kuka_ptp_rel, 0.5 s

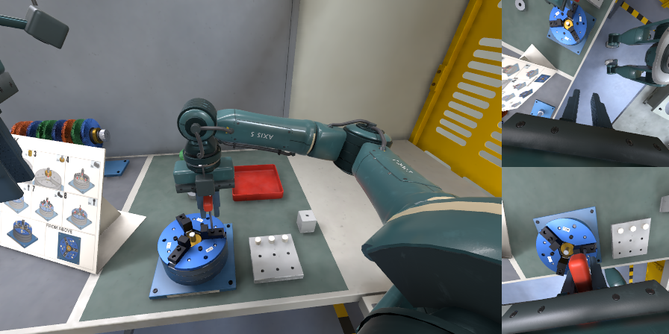R joints 77 46 -70 106 -94 102 86, 439 -198 162, -3 3 -100, -47 -88 -1, 17. L joints 131 18 -100 89 -51 95 -36, 398 31 380, 0 0 -100, -96 27 0, 22. Torso joints 428. Base. Head -37 34. Camera 99 -53 524, 66 -50 -57, -60 -80 0

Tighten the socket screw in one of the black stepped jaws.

R: PTP_REL {A1 -0.21, A2 0.08, A3 0.28, A4 0.03, A5 -0.13, A6 -0.14, A7 6.65}
R: GRIP(0.0)
